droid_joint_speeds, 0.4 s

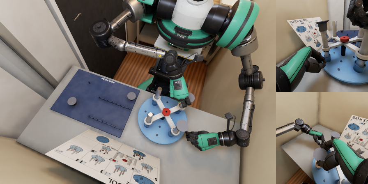R joints 85 27 -86 122 50 -59 91, 366 145 209, -19 47 -86, 93 37 0, 26, tips 14 25 124, 23 67 125, 5 65 125, -10 43 56, -22 42 51. L joints 18 45 -9 89 101 -68 -36, 481 231 81, -14 -54 -83, -74 61 -28, 0, tips 16 -45 123, 23 -51 125, 6 -48 124, -10 -43 56, -22 -42 51. Torso joints 277. Base. Camera 715 36 804, -42 -17 -89, -43 90 2

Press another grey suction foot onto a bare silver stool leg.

[-0.01, 0.01, 0.00, 0.00, -0.01, 0.00, 0.00, 0.87, -0.011, -0.077, 0.027, 0.004, 0.039, 0.013, -0.002, 0.035, 0.016, 0.000, 0.000, 0.000, 0.000, 0.000, 0.000, 0.00, 0.00, 0.00, 0.00, 0.00, 0.00, 0.00, 1.00, 0.000, 0.000, 0.000, 0.000, 0.000, 0.000, 0.000, 0.000, 0.000, 0.000, 0.000, 0.000, 0.000, 0.000, 0.000, 0.001, 0.000, 0.000, 0.000]
